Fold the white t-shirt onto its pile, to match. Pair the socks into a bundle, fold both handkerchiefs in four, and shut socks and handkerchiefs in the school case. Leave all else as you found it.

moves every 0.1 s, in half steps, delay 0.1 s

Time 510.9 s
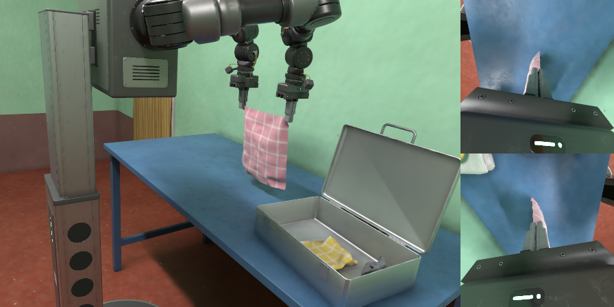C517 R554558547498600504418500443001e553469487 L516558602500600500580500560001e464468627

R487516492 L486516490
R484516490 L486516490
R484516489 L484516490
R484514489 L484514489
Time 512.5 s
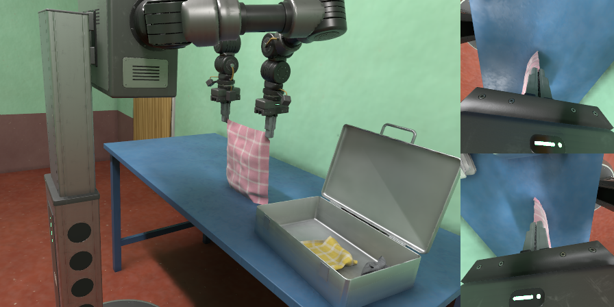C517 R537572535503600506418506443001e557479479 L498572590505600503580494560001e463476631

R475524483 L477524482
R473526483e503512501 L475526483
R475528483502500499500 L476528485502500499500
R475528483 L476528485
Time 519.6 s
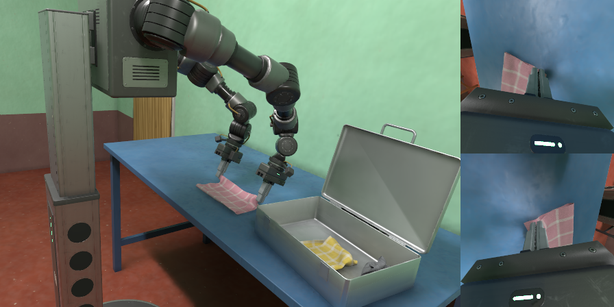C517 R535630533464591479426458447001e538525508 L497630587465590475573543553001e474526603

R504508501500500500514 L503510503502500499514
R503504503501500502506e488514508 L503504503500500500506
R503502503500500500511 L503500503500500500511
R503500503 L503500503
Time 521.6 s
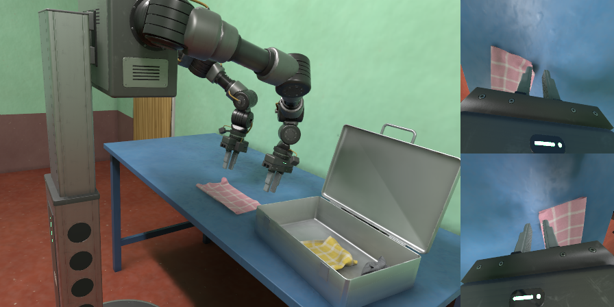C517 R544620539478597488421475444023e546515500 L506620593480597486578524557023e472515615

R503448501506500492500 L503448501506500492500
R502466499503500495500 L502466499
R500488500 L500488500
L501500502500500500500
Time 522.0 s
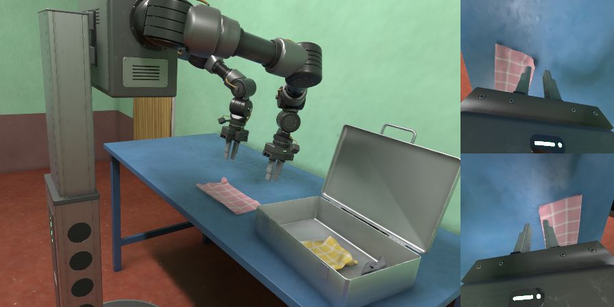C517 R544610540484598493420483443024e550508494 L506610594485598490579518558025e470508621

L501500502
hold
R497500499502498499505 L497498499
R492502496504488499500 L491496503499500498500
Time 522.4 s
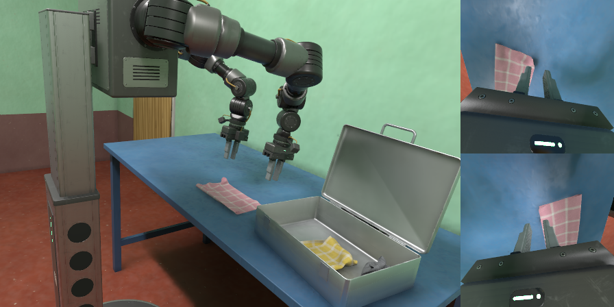C517 R544610540484598492420482443024e550508494 L506610594485598490579518558025e470508621

R487502494506478500504 L484490508
R485502492508472499500 L480488511499500496500
R485504492508470499500 L480488511
R484506490508470497500 L480488509501500496500
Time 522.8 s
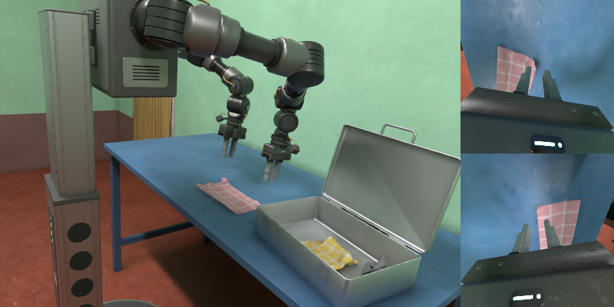C517 R542611539485599494428485432028e551507492 L504609595487599490580517558025e467506625

R485506492508470497503 L482488508501500496504e483484525
R487506492506470498500e503492495 L482488510499500496500
R485506492506470500504e503492495 L480488511
R485506492508470499500e504494492 L480488511499500496497
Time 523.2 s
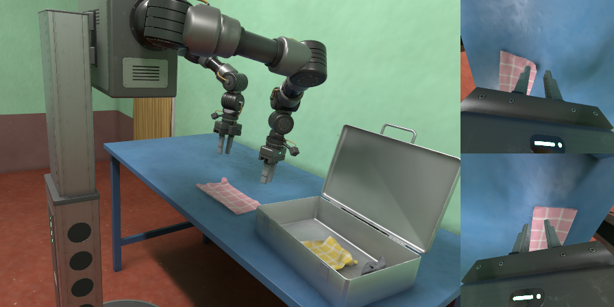C517 R539612537487599497448490415028e552506490 L499606598490599490580514558029e462503632

R485506492508470497506 L482488510
R486506490506470498500 L482488510501500496500
R487508492506472498500 L482488508
R485508492506470498500 L480488511499500496500
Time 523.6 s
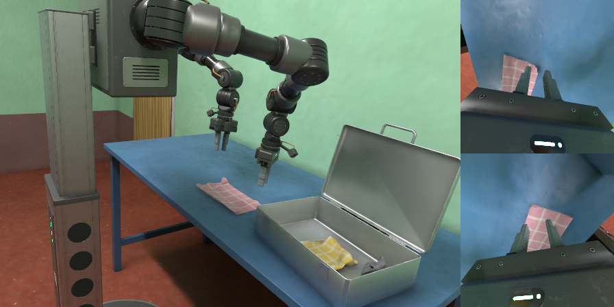C517 R536614535489599499465495406034e553506489 L496604600493599490581512558026e458501636

R485510492505468496500 L480488511499500496500
R484510490505468496500 L480490511499500496500
R482512491507466496505 L480488509501500496505
R484514489507466496500 L480488509
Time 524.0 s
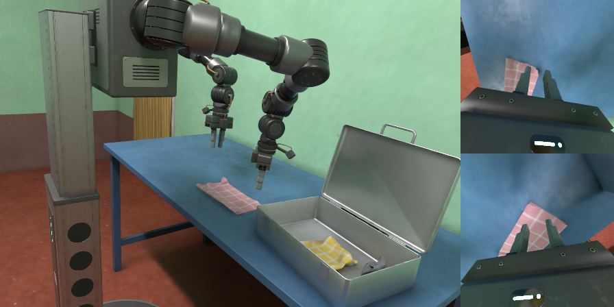C517 R532616533492600501491500400034e553507488 L491601602496599489581510558026e452499642

R484514489505466496503e500520487 L482488510499500498500
R484514490505466496500 L482488510499500496497
R484516490505466496500 L482488510
R485516492505466496500 L480488511499500496500
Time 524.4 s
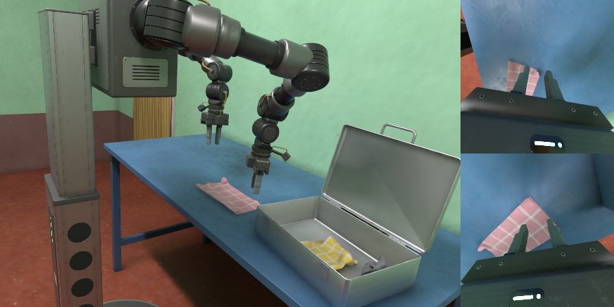C517 R529619531494600503513504401039e553509487 L488599604498599489581508558031e448498644

R485516492503470497500e498516494 L480488511499500496500
R487516494503472497500 L480488509501500496500
R489518493503474497500 L482488508501502496500
R492518494503478497500 L482488510
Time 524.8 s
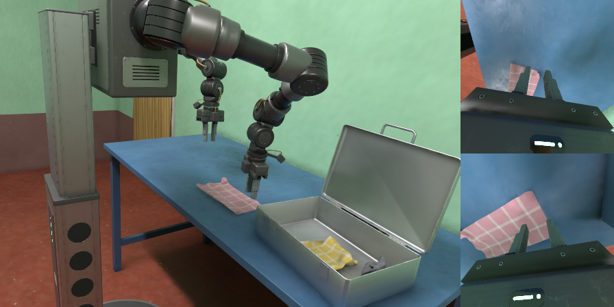C517 R526622530495600504536506407037e552512486 L484596606501599489581505558028e443496648

R492518496501482497505e496520495 L482488510499500496505
R495518497500484500500 L480488511
R497518497500486500500 L480488509501500496500
R497518497502490499496 L480488509
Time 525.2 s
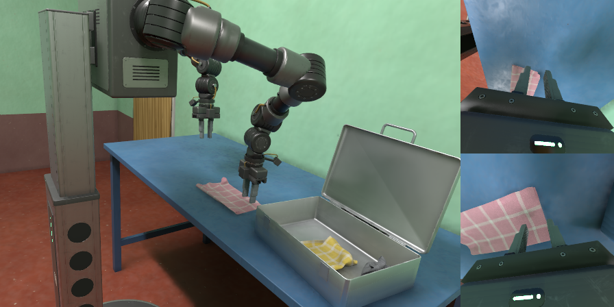C517 R525626529496600505550506413042e552516486 L480594608504599489582503557028e437495652

R497520497502490499500e494524494 L480488509499500496497
R499520498500492500500 L482488510499500496500
R500520500500494500500 L484490509
R500512500 L489494506499500498500
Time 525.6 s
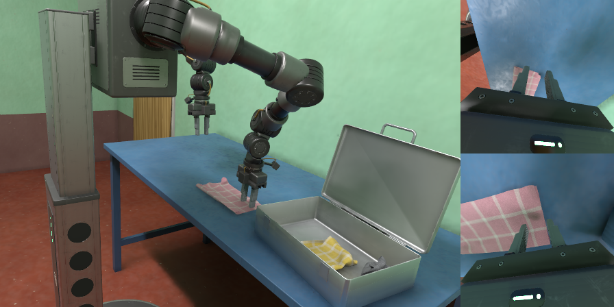C517 R524630528496600505556506417038e550520485 L475591610507599488582501557030e431493655

hold
hold
hold
hold
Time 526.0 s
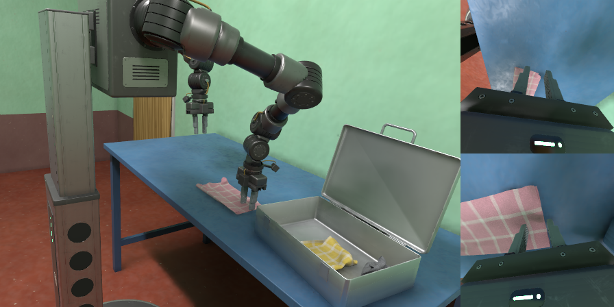C517 R524632528496600505557507418038e550521485 L474590611508599488582500557030e429493656

hold
R500504500499500498500
R502508499
R502508499
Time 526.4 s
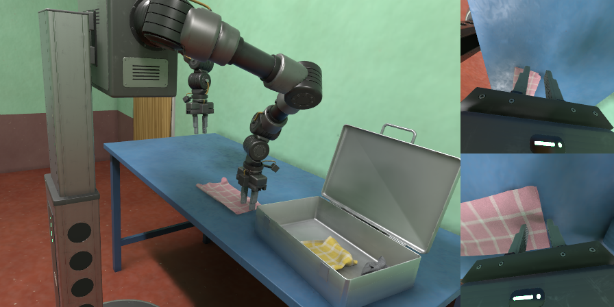C517 R524633528497600505557506418038e550521485 L474590611508599488582500557030e429493655

R501508497
hold
hold
hold
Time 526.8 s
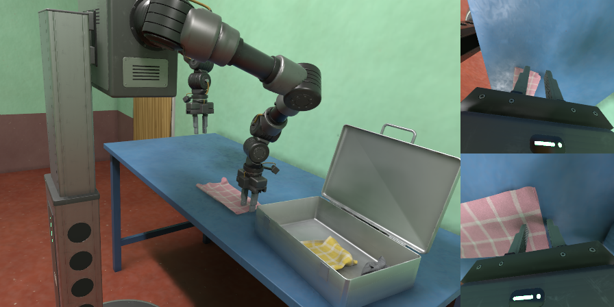C517 R525634528497600505557506418038e550522485 L474590611508599488582500557030e429493655

R500500500
R500504500
R500506500
R500506500
R499504503500500500497
R499504503
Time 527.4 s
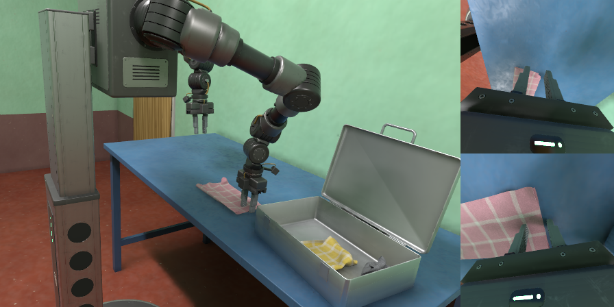C517 R525635528497600505557506418039e549523486 L474590611508599488582500557030e429493655

R497504505500500500490
R497504503502500499496
R496504506
R496504506500498500495 L499500503
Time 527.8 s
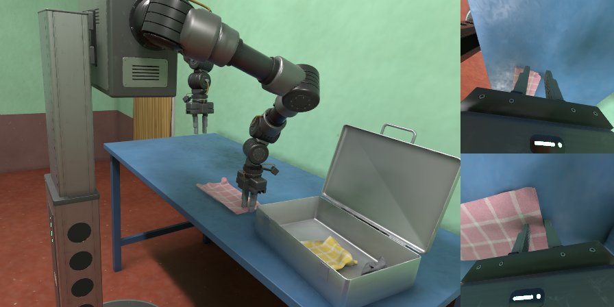C517 R525635528497600505557505418032e549523486 L474590611508599488582500557030e429493655

R494504508501498502490
R494504508
R496504506503502501495
R496504506
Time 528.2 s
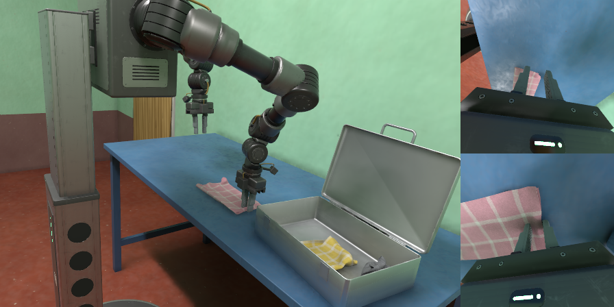C517 R524635529497600504558505419023e548523487 L474590611508599488582500557030e428493656

R496504506503500501495
R494504508
R497504503500500500496 L502500499
R497504505 L502500499
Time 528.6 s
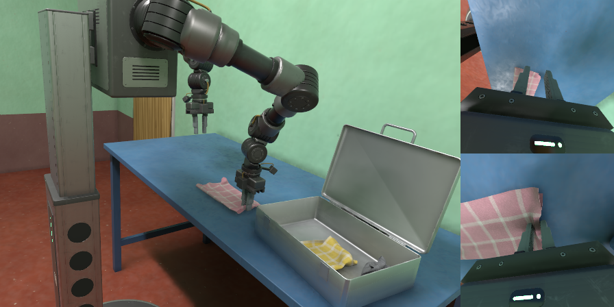C517 R524635530497600505558506418015e548523487 L474590611508599488582500557030e428493656

R497504503500500500497
R497504503
R499504503500500500497
R497504503
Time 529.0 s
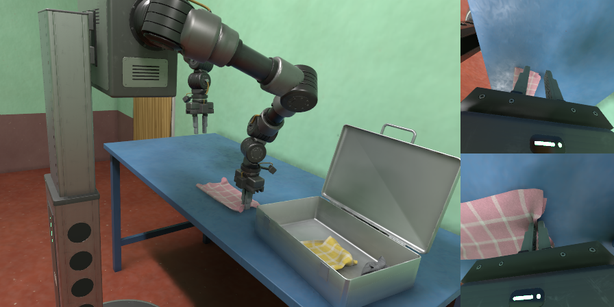C517 R523635531497600505558506418006e548523488 L474590611508599488582500557030e429493655

hold
R497506503
hold
R498504501
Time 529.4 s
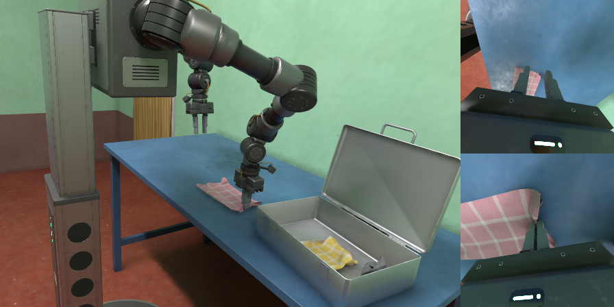C517 R523635531497600505557506418003e548524489 L474590611508599488582500557030e429493655

hold
hold
R495496504
R492486509498500501500
R493480511
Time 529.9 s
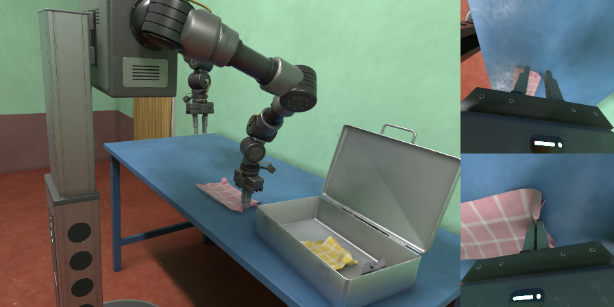C517 R522635532497600505558506418002e548524489 L474590611508599488582500557030e429493656

R493478511498500501500
R491476511497500499500
R490476514497500499500
R489476516497500499500
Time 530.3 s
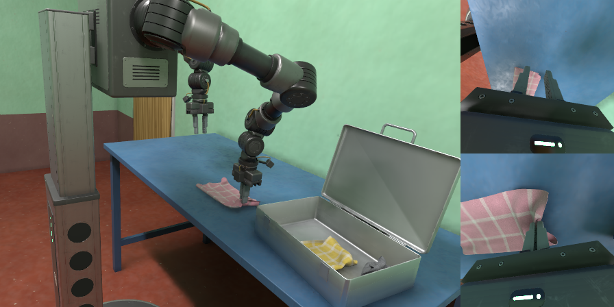C517 R521630534497600504557505418002e548521492 L474590611508599488582500557030e429493656

R489474518497500499500
R489474516497500499500
R487474517496500499500
R485474520
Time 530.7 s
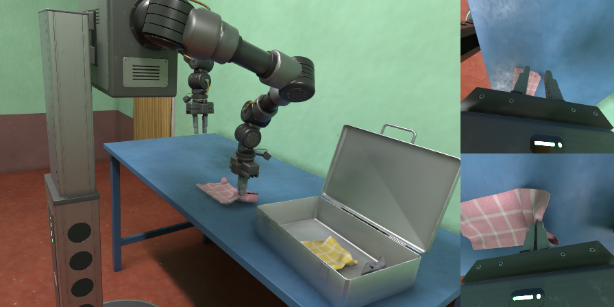C517 R518624538498600502557502418002e546517498 L474590611508599488582500557030e429493655

R484472522497500497500
R484472522497500497500
R485472524495500497500
R483470525495500497500
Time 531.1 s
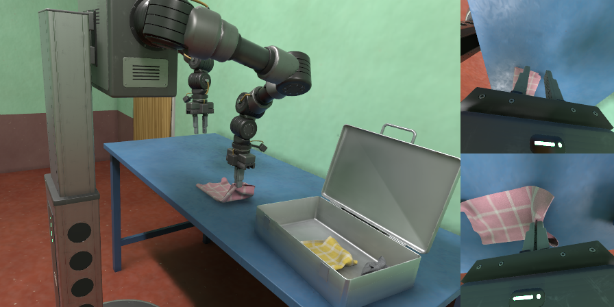C517 R515619542500600500557500418002e545514502 L474590611508599488582500557030e429493655

R481470525495500497500
R481470525497500497500
R483470525497500497500
R489480516
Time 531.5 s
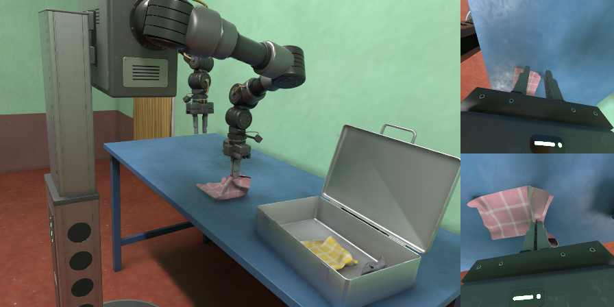C517 R511613548502600497557496418002e542510510 L474590611508599488582500557030e429493655

hold
hold
hold
hold
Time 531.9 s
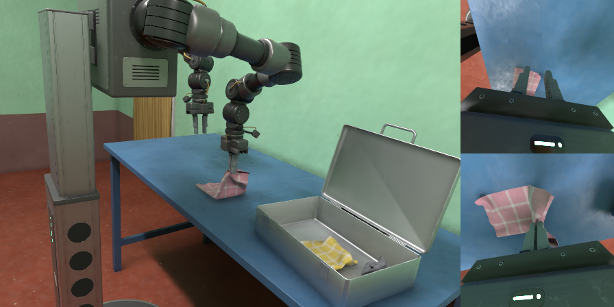C517 R510610550502600496557495418002e540509512 L474590611508599488582500557030e429493656

hold
R492500513497500499500
R483500525497500497500
R478498530497500497500
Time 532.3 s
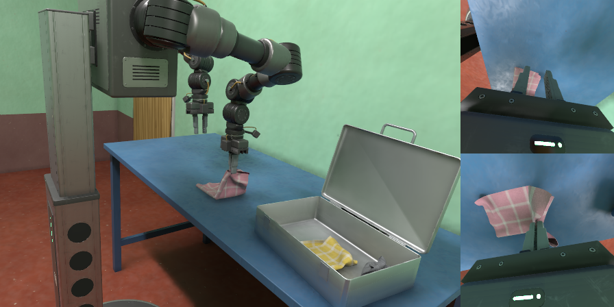C517 R509610551503600495557495418002e539509514 L474590611508599488582500557030e429493655

R480498530497500497500e470494537
R480500528
R482500527
R483502527
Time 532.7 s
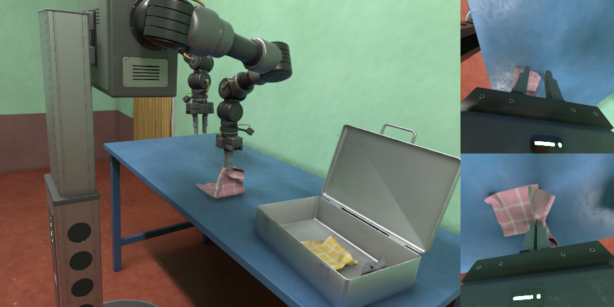C517 R505610557505600493557492418002e533509521 L474590611508599488582500557030e429493656

R485504524
R483510525
R483514525
R483516525
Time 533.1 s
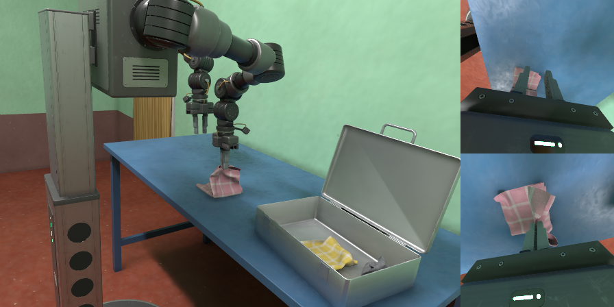C517 R502611563505600493557492418002e528510526 L474590611508599488582500557030e429493655

R487518523
R486518521
R487520519
R487522519
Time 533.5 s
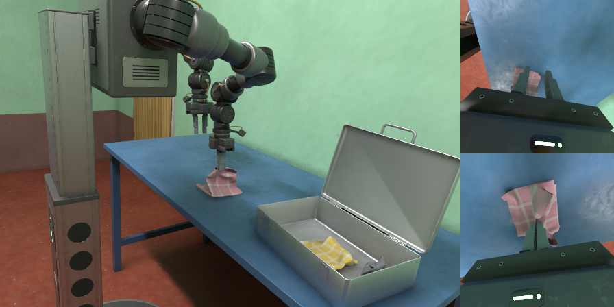C517 R498615568504600493557492418002e522513530 L474590611508599488582500557030e429493655

R488522521502498499500
R485524520504500501500e482532502
R487526519505500503500e486536496
R490528514505500503500e488532496
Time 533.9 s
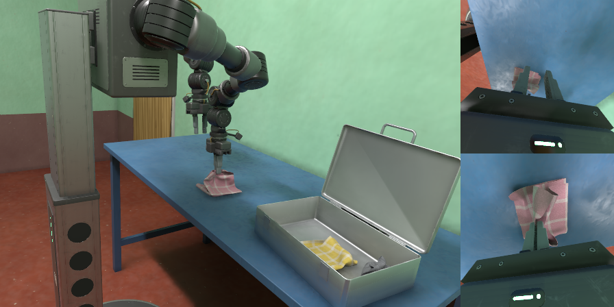C517 R495620572504600494557493418002e517518532 L474590611508599488582500557030e429493656

R492524513505500503500e490526495
R495522510505500503500e495526491
R496520506503500503500e496522493
R496518506503500503500e496518495
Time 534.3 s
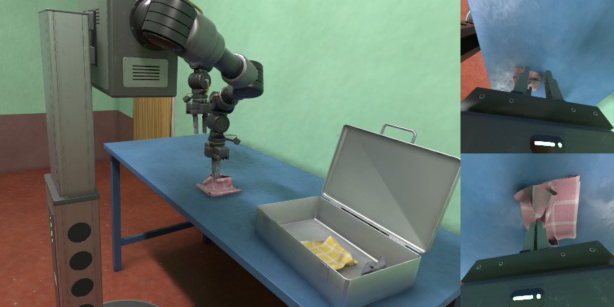C517 R494625575502600497557497418002e515524531 L474590611508599488582500557030e429493656

R496516506
R497514503503500501500
R498512501503500501500
R500508500
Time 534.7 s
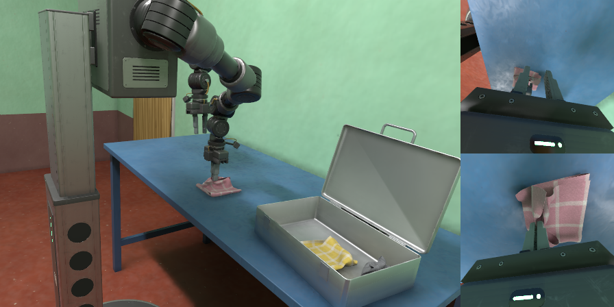C517 R493629576500600499558499418002e514528530 L474590611508599488582500557030e429493656

hold
hold
hold
hold
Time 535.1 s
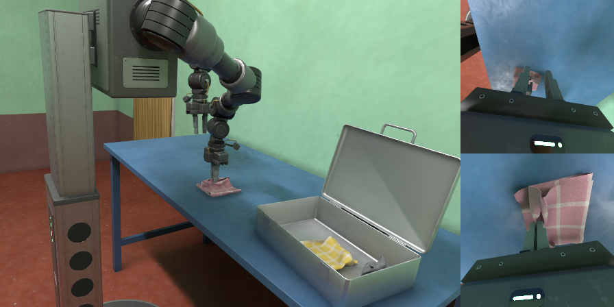C517 R493630576500600500557500418002e514528530 L474590611508599488582500557030e429493656

R498500501500500500514 L499500503500500500503
R498502501 L496500506500500500506
R496502501503500501500 L494500506e494496502
R497502503503500501505 L494500506499500498503e491496503
R497502503503500501500 L496500508e491496503
